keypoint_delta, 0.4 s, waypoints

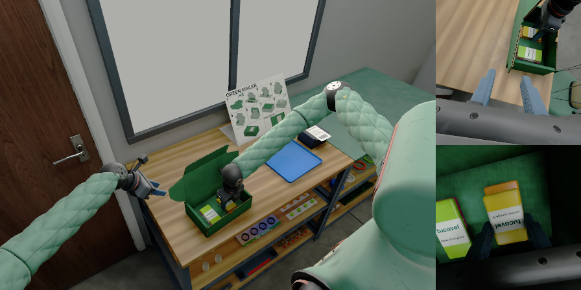R 43 996 734, -6 99 9, 78 0 62, 49. L -220 801 658, 52 76 38, 61 -2 -79, 40. Base. Camera 1022, 0 66 75, 100 0 0

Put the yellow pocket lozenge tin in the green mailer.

R501500499491500494508500508 L500500500500500500500500500 B500500500
